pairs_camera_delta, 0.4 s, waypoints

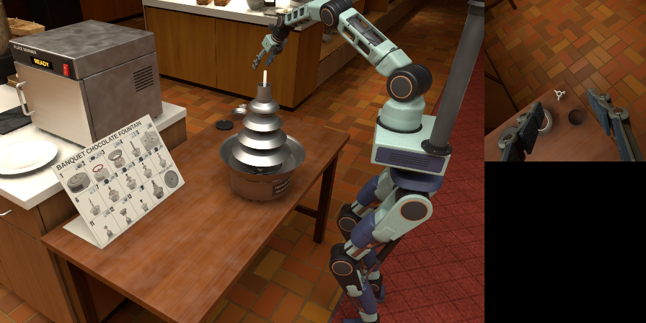R 97 -480 1935, -34 43 84, 82 -30 49, 68. Base. Camera 923, 1 -84 -54

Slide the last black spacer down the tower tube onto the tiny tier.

position x=-1 y=+80 z=+52 | base forward=+0 left=+0 turn_left=+0.0
